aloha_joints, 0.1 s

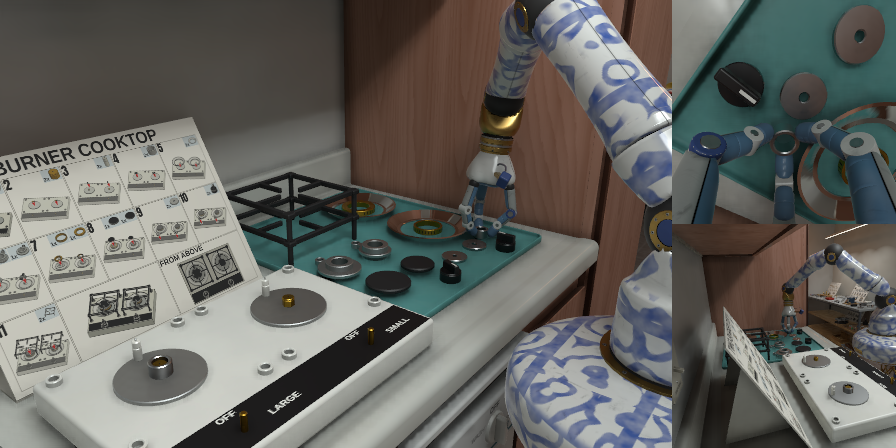R joints 23 45 -27 87 30 59 -71, 470 -311 28, 4 13 -99, 98 18 6, 24, tips 0 -19 146, 18 10 146, -17 10 147. Torso joints 582. Base. Camera -45 715 472, 61 -71 -36, -76 -65 -2
[0.400, 0.792, -0.464, 1.512, 0.525, 1.026, -1.237, 0.17, 0.000, -0.019, 0.146, 0.018, 0.010, 0.146, -0.017, 0.010, 0.147, 0.582, 0.000, 0.000, 0.000]

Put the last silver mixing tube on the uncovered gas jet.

[0.397, 0.781, -0.468, 1.506, 0.518, 1.042, -1.228, 0.06, 0.000, -0.015, 0.145, 0.013, 0.008, 0.145, -0.012, 0.007, 0.144, 0.582, 0.000, 0.000, 0.000]
